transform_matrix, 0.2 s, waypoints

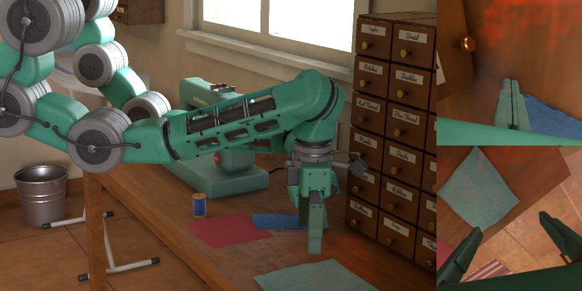R 456 -307 170, 0 0 -100, 0 -100 0, 104. L 562 81 -2, 29 1 -96, -95 -15 -28, 0. Base. Camera 266 -1377 659, 3 96 -29, 100 -3 0
right matrix: 1.000 0.000 0.000 0.456 0.000 -1.000 0.000 -0.307 0.000 0.000 -1.000 0.170; gripper: 0.104
left matrix: 0.151 -0.947 0.285 0.562 -0.988 -0.155 0.009 0.081 0.036 -0.283 -0.958 -0.002; gripper: 0.000
base: 0.000 0.000 0.000

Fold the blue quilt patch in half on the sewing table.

left matrix: 0.150 -0.947 0.285 0.553 -0.988 -0.154 0.008 0.091 0.036 -0.283 -0.959 0.018; gripper: 0.038
